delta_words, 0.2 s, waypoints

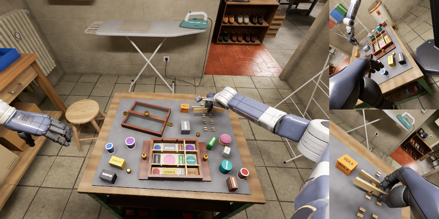R 233 627 569, 1 100 5, 6 -5 100, 0, tips 15 40 125, 25 55 126, 6 56 125, -10 42 57, -22 41 52. L -397 486 283, 0 100 0, -100 0 -6, 96, tips 15 12 123, 21 -106 124, 4 -106 125, -13 -107 122, -28 -104 102. Base. Camera 697, 0 74 67, 100 0 0

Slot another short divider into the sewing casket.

R left 9 up 36 near 11 cw 4t502518493i497492497m500493497r500500500l500501499 L right 0 B500500500
